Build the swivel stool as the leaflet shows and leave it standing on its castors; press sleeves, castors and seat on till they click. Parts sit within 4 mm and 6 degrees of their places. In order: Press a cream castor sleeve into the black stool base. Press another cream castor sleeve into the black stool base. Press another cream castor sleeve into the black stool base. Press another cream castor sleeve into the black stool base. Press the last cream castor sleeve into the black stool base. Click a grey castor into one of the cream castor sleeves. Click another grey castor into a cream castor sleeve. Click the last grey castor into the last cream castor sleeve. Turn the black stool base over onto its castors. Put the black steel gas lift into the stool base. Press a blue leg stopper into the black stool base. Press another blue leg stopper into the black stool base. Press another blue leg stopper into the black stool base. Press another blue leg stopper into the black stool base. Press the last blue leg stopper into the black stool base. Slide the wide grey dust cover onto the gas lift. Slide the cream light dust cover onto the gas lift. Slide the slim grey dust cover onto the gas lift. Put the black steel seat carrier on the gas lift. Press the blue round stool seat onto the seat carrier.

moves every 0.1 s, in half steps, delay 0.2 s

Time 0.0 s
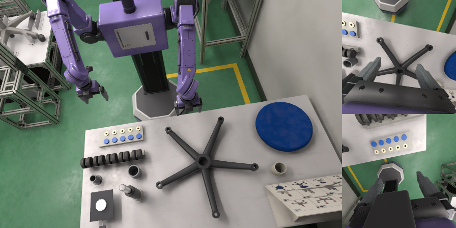C563 R386725388500600500401500488094e371626458 L502730368500600500599500512094e503642445

hold
B500500503
B500500511
B500500522
L503500501 B500500534
R504500500 B500500545
L505500502 B500500555
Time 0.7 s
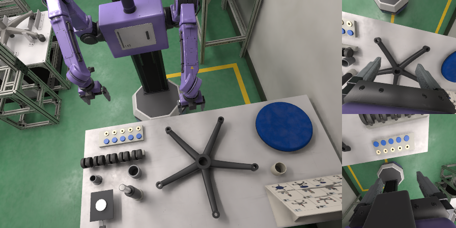C563 R390725387500600500401500484094e373626457 L506730371500600500599500516094e505642447

B500500563
R502498499 B500500570
B500500576
B500500581
R503500501 L501500502 B500500585
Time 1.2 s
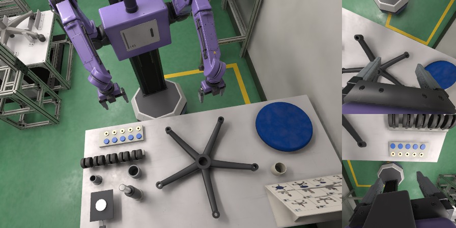C563 R416725381500600500407500464094e383626446 L533730389500600500593500536094e514642463

B500500587
B500500587
B500500584
B500500581
B500500577
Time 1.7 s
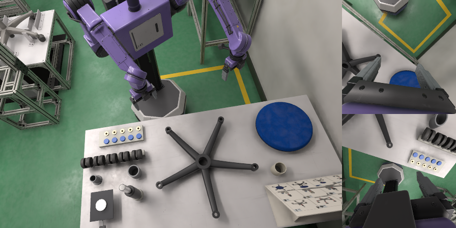C563 R454725382500600500421500438094e402626434 L562730425500600500579500562094e523642488

B500500571
B500500563
R497500499 B500500554
B500500544
L499498496 B500500533
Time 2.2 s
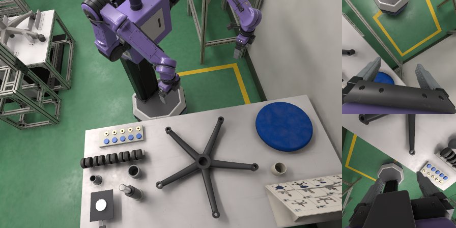C563 R483725391500600500439500421094e421626429 L578730460500600500561500579094e524642513

R497500499 B500500522
R497500499 B500500511
R497500497 L499500496 B505500503
B515500499
B528500499
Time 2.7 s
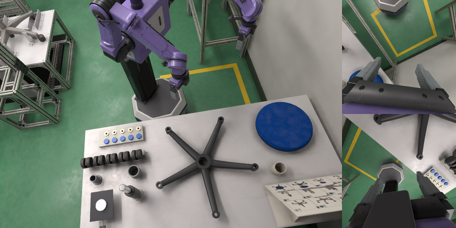C563 R493725396500600500447500416094e429626428 L581730472500600500554500584094e522642522

B540500500
B551500500
R506502498 B559500500
B565500500
R500500500 B569500500
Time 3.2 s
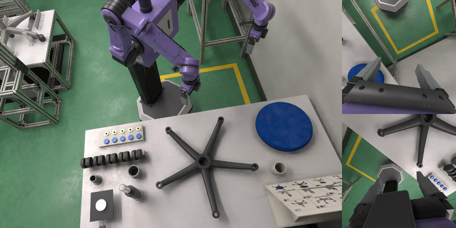C563 R508725386500600500446500416094e441626420 L596730462500600500554500584094e535642514

B570500500
B568500501
B563500501
B556500501
B546500500
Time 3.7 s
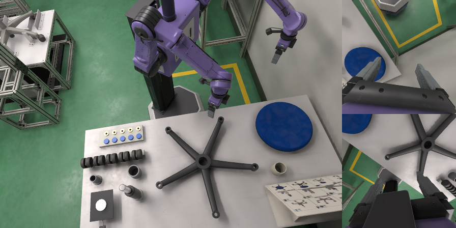C563 R537725367500600500447500415094e470626402 L626730444500600500554500584094e563642496

B534500500
B522500500
B509500499
B502500494
B499500484
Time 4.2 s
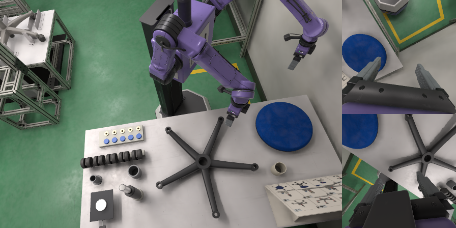C563 R553725357500600500447500415094e488626391 L642730434500600500553500585094e581642485

B500500472
L500502496 B499500460
R500502496e493500492 L500502494 B500500450
R497500497e491500488 B500500441
Re489500487 B500500434
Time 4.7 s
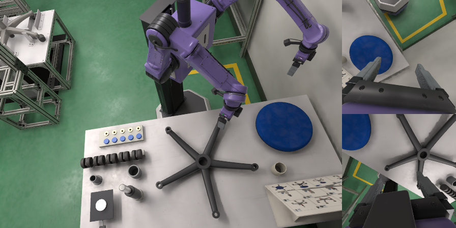C563 R541725352500600500438500422094e480626391 L637730419500600500562500578094e583642475

L497498499 B500500427
R498500501 B500500421
L499500498 B500500417
L499500498 B500500415
Re492502496 B500500414
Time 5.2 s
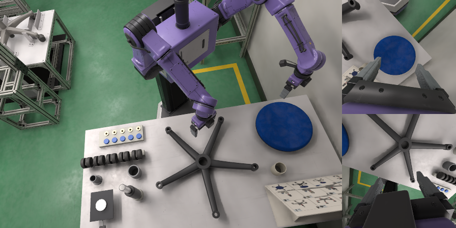C563 R513725344500600500422500438094e464626393 L622730387500600500578500562094e583642456

B500500414
B500500417
B500500421
B500500427
B500500433
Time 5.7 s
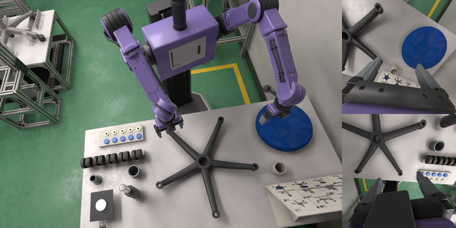C563 R476725343500600500407500463094e443627404 L593730352500600500593500537094e576643430

B500500442
Re509498501 L503500501 B500500451
B500500462
B500500472
R504500500e513500501 L503500503 B500500484
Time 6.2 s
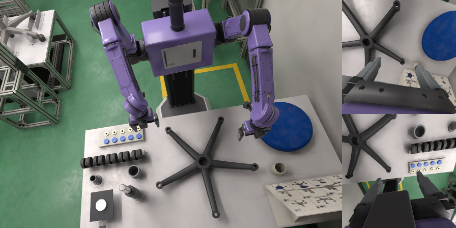C563 R449725349500600500401500485094e430626418 L565730332500600500599500515094e564642410

Re520500501 L505500502
hold
hold
hold
L498500501
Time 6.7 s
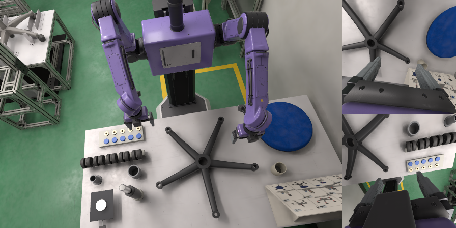C563 R447725350500600500401500487094e431626420 L562730331500600500599500512094e563642408

hold
R500500500
hold
hold
hold
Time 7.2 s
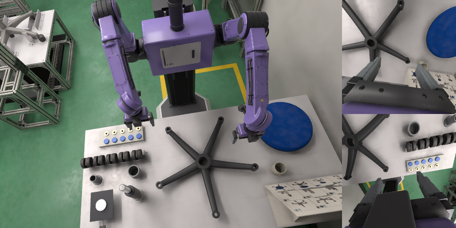C563 R447725350500600500401500487094e431626420 L562730331500600500599500513094e563642408

hold
R500502500 L500502500
R500514500e500514500 L500514500e500514500
R500532500e500532500 L500532500e500532500
R500552500e499548498 L500552500e500550500
R500562500e501556497 L500562500e499556498
R500560500e501556497 L500560500e499556498
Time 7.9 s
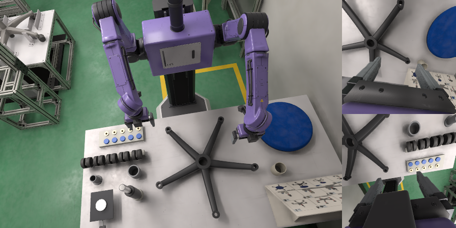C563 R447727350500600500401500487094e431628420 L562732331500600500599500513094e563644408

R500550500e499554503 L500550500e501554502
R500530500e498540505 L500530500e501538502
hold
hold
hold
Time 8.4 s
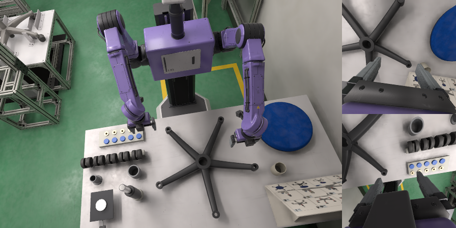C563 R447738350500600500401500487094e431639420 L562743331500600500599500513094e563655408

hold
R490506512502492499460e411512490 L488510502503508501470
R479510523500484500460e348528488 L477518506505518502500
R471514530500476500464e310548487 L465524509508526504500
R456518537500468500500e299580491 L447530511508536505500
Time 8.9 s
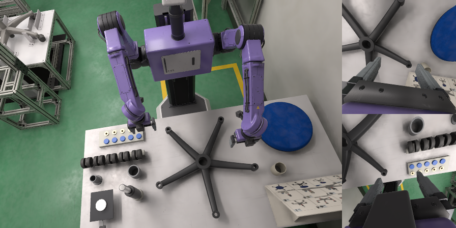C563 R446739351500600501401500485067e421641419 L562744331500600500599500511073e563656407

R450520548500460500500e287620495 L435540513511546507500
R443524555500452500500e284664503 L426550519514556508500
R437530560498448501500e302702513 L417552522515562512500
R433540561498446501500e334736525 L411550524514564514500
R432548563500446500500e376762533 L410548527513566517500
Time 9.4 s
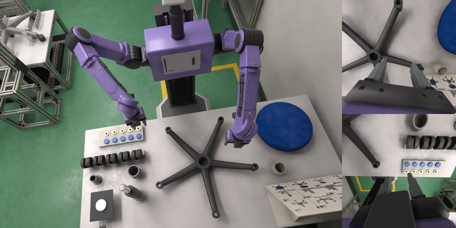C563 R438742359500600501407501464046e387658418 L552751333497600507599504485064e563659404

R440564558501450502500e423766539 L403548531511572519500
R448580551501456502500e464740547 L394548537513580523500
R461596540499466503500e492672554 L387544540510586528500
R472608529501478504500e500606553 L387540541510588533500
R483612517501488504500e501560544 L389530541505588537500
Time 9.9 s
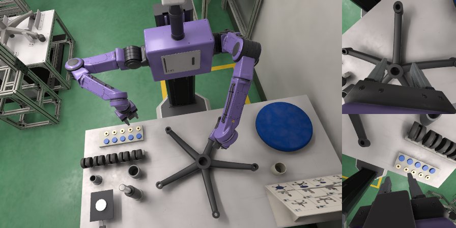C563 R426752371501600500426501433046e362710425 L532761339493598519579517441064e561667398

R493614511e507542525 L394522541504588539500
R498612505e507536519 L399514537501586542500
R501608502e506534515 L404508533498584546500
R501592502e507528508 L409500529495580549500
R501572502e507524506 L415494525491578550500
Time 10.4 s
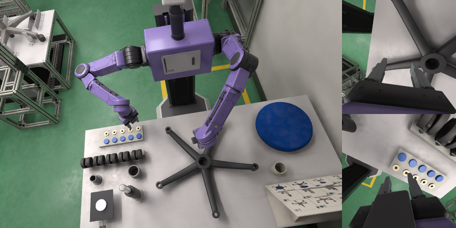C563 R422775374500600500432500426046e362726433 L510767347485594531523534409064e559676392

R501542502 L423486518487574552500
R500520500 L432482512485570552500
L442480504483564551500
L454484498482558549500
L468506495485544540500
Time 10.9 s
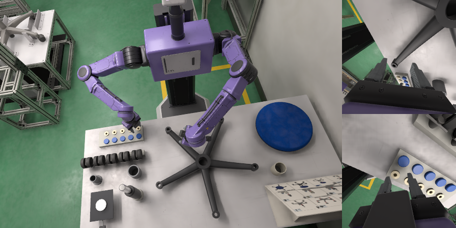C563 R422789375500600500433500426046e363731435 L492766352472589537460524412064e561685388

L479536495488532530500
L489570498494518517500
L495590498497508510500
L498588501
L500572500
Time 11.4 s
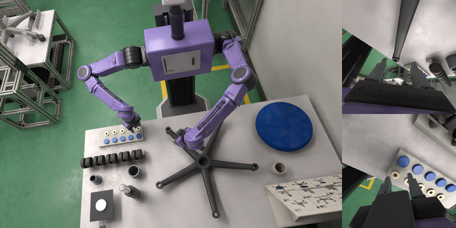C563 R422789374500600500433500426046e363731435 L485769351461583539431502428064e562695386

L503546501
L502522499
hold
hold
hold
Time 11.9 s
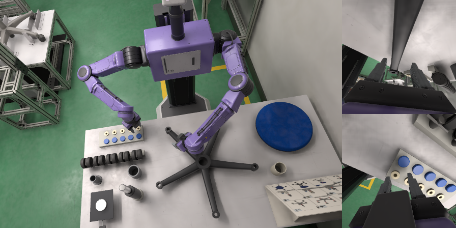C563 R422789374500600500433500426046e363731435 L485782351460583540430500429064e561703384

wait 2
R507516508 L495514510500500500494
R514530514 L491530521500502500500
R514542516e507520506 L486546531
R510540509e505522509 L483554534500504500500
R504528505e507518506 L479558535
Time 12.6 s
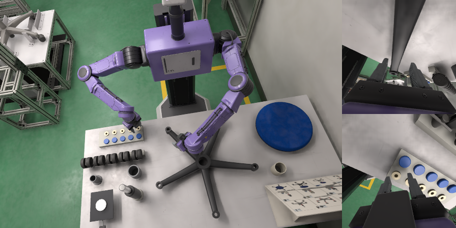C563 R423791375500600500433500426046e363731435 L485784352460583540430500429058e561703384

Re503510503 L478556532
L479546525
L483534519
L489520510
L496510506
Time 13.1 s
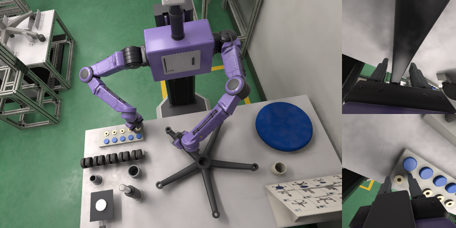C563 R424796377500600500433500426046e364734435 L481795359461583540429501430058e558708384

hold
hold
hold
R500500500500500500460 L500500500498500501460
R500500500500500500460 L500500500500500500460
R500500500500500500466 L500500500500500500460
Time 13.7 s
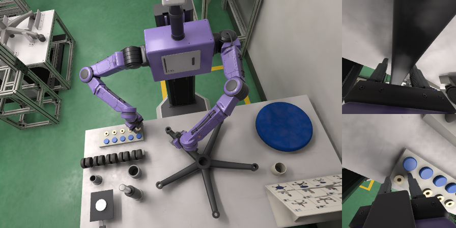C563 R424796377500600500433500426046e364734436 L479798360461583540429500430058e557710384

L502500499500500500490
L502500499500500500490
L502500499500500500490
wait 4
R502478499 L490500508
R502458499 L480500516500502500500
R508434499e489462483 L472500523
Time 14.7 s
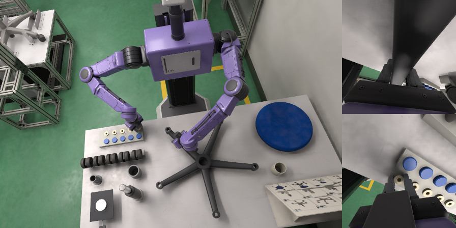C563 R424796377500600500433500426028e364734436 L479798360461583540429500430036e557710384

R515426499e486438469 L470500524500504500500
R529426498e486384439 L479500518
R541430496e494320415
R551436494500502500500e517298406
R573448490500504500500e550300392
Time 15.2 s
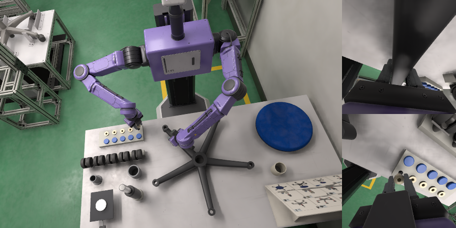C563 R427783376500600500433500426028e362724431 L475798364461583540428500431036e555709384

R600462489e587322376
R624478489501506497500e615352366 L500500500
R636490488500506496500e628392374
R634496489500506496500e626430392
R624498490500506496500e616456410
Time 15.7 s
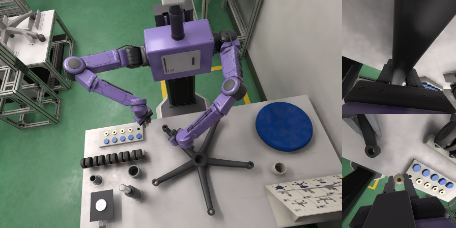C563 R444774374498600500430499428028e373684407 L475798364461583540428500431036e554709384

R599506491e592480432
R570512493
R539514496
R516510498499502498500
hold
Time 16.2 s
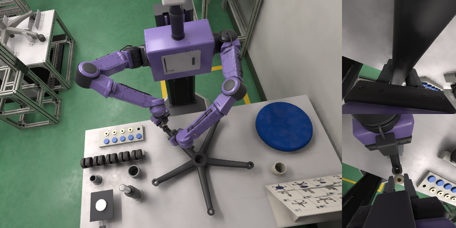C563 R465775373499600500428500430028e396674389 L475798364461583540428500431036e554709384

hold
hold
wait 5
R501506497
R501510497
R501514497
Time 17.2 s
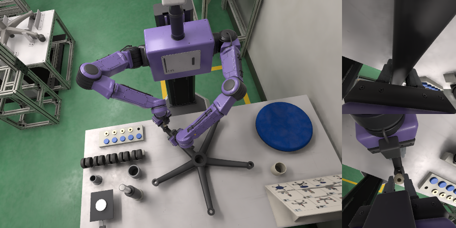C563 R466776373500600500428500431028e398674387 L475798364461583540428500431036e554709384

R501514497
R502514499
R500516500
R500516500
R500516500
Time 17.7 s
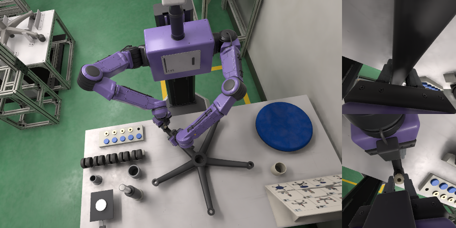C563 R466779372500600500428500431028e399675386 L475798364461583540428500431036e554709384

R500514500
R500514500
R500514500
R500514500 L500498500
L500496500
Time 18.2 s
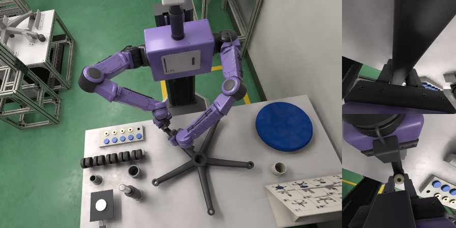C563 R466782372500600500428500431028e401676384 L475798364461583540428500431036e554709384

R500506500 L500494500
R500506500 L500492500
hold
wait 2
R500504500 L500496500
R500502500500500500518 L500498500
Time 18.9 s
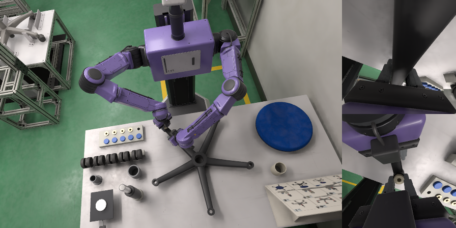C563 R466783372500600500427500431028e401677384 L475798364461583540428500431036e554709384

L500500500
hold
hold
R500496500 L500500500500500500528
R494480500e481496513
